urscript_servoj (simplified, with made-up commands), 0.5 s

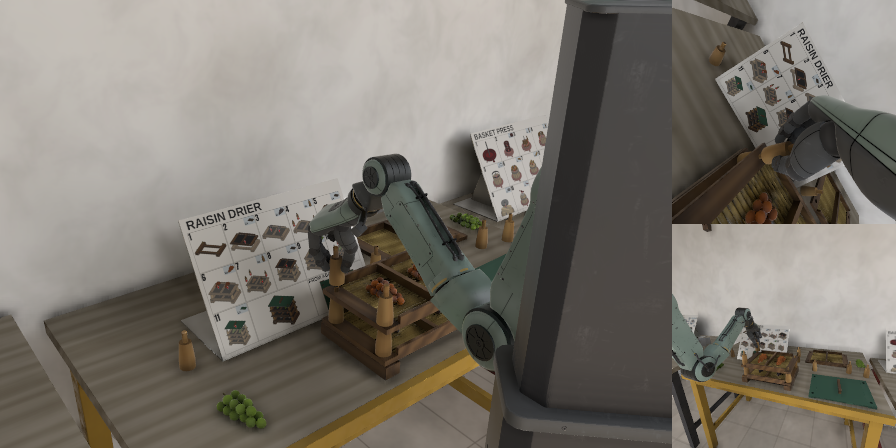R joints -41 11 115 5 -87 -29, 476 368 180, 22 -10 -97, 40 92 -1, 20, tips 19 37 149, 31 75 150, 8 76 150, -13 52 68. Torso joints 679. Base. Camera -660 245 782, 91 10 -41, 11 -99 1
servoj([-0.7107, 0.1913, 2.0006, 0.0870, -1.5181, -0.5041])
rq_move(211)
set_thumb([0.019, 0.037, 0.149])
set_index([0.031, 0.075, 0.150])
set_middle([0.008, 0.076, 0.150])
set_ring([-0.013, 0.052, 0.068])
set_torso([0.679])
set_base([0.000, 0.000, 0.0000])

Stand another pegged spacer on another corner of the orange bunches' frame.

servoj([-0.7143, 0.1708, 1.9937, 0.0850, -1.4848, -0.4927])
rq_move(244)
set_thumb([0.020, 0.050, 0.145])
set_index([0.029, 0.068, 0.148])
set_middle([0.007, 0.070, 0.148])
set_base([0.000, 0.000, 0.0003])
